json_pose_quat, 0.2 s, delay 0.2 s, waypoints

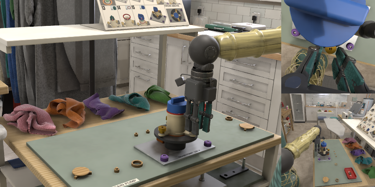R 536 -234 111, 0 0 -100, -21 -98 0, 32. Camera -42 660 533, 64 -71 -30, -73 -68 3
{"arm": {"position": [0.536, -0.234, 0.111], "rotation": [0.001, 0.995, -0.103, 0.001], "gripper": 0.032}}

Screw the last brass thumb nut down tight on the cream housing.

{"arm": {"position": [0.537, -0.242, 0.111], "rotation": [0.000, 0.992, 0.123, 0.001]}}
